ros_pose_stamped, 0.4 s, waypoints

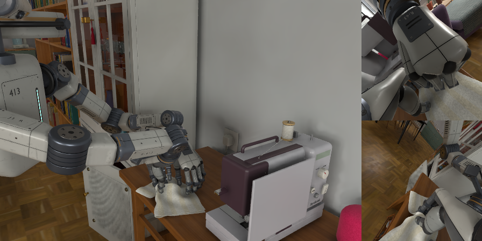R 419 116 37, 6 8 -99, -69 73 2, 0, tips 15 31 123, 21 46 124, 4 45 125, -13 47 122, -28 49 109. L 490 170 16, 0 -1 -100, -68 73 -1, 41, tips 16 -18 124, 21 -75 125, 4 -73 125, -13 -73 122, -28 -75 109. Camera 651 -641 512, -20 93 -32, 98 21 0
right_pose: {position: {x: 0.4192, y: 0.1157, z: 0.0369}, orientation: {x: -0.369, y: 0.928, z: 0.027, w: 0.046}}
right_gripper: {position: 0.0000}
right_thumb: {thumb_x: 0.0149, thumb_y: 0.0307, thumb_z: 0.1229}
right_index: {index_x: 0.0207, index_y: 0.0457, index_z: 0.1241}
right_middle: {middle_x: 0.0041, middle_y: 0.0452, middle_z: 0.1246}
right_ring: {ring_x: -0.0127, ring_y: 0.0469, ring_z: 0.1216}
right_little: {little_x: -0.0278, little_y: 0.0487, little_z: 0.1092}
left_pose: {position: {x: 0.4904, y: 0.1696, z: 0.0163}, orientation: {x: -0.367, y: 0.930, z: -0.004, w: 0.000}}
left_gripper: {position: 0.0414}
left_thumb: {thumb_x: 0.0157, thumb_y: -0.0176, thumb_z: 0.1244}
left_index: {index_x: 0.0209, index_y: -0.0748, index_z: 0.1253}
left_middle: {middle_x: 0.0043, middle_y: -0.0732, middle_z: 0.1252}
left_ring: {ring_x: -0.0125, ring_y: -0.0733, ring_z: 0.1217}
left_little: {little_x: -0.0278, little_y: -0.0751, little_z: 0.1092}

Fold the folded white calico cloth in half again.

right_pose: {position: {x: 0.4197, y: 0.1161, z: 0.0366}, orientation: {x: -0.369, y: 0.928, z: 0.027, w: 0.045}}
right_thumb: {thumb_x: 0.0188, thumb_y: 0.0611, thumb_z: 0.1099}
right_index: {index_x: 0.0185, index_y: 0.0280, index_z: 0.1147}
right_middle: {middle_x: 0.0052, middle_y: 0.0375, middle_z: 0.1201}
right_ring: {ring_x: -0.0127, ring_y: 0.0472, ring_z: 0.1217}
right_little: {little_x: -0.0277, little_y: 0.0486, little_z: 0.1092}
left_pose: {position: {x: 0.4922, y: 0.1733, z: 0.0113}, orientation: {x: -0.367, y: 0.930, z: -0.004, w: -0.001}}
left_gripper: {position: 0.0349}
left_thumb: {thumb_x: 0.0148, thumb_y: -0.0169, thumb_z: 0.1244}
left_index: {index_x: 0.0210, index_y: -0.0674, index_z: 0.1254}
left_middle: {middle_x: 0.0043, middle_y: -0.0652, middle_z: 0.1252}
left_ring: {ring_x: -0.0125, ring_y: -0.0652, ring_z: 0.1217}
left_little: {little_x: -0.0278, little_y: -0.0670, little_z: 0.1092}
